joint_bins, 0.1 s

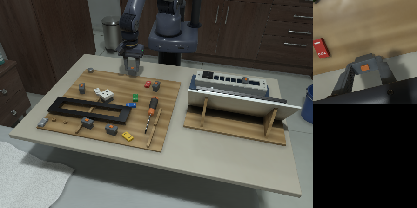R joints 18 40 95 0 44 -14, 468 -131 62, 1 0 -100, -6 -100 0, 43. Torso joints 492. Base. Camera 1483 125 715, -76 -10 -64, -14 99 0

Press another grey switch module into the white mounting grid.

123 119 127 128 138 117 76 128 128 128 128
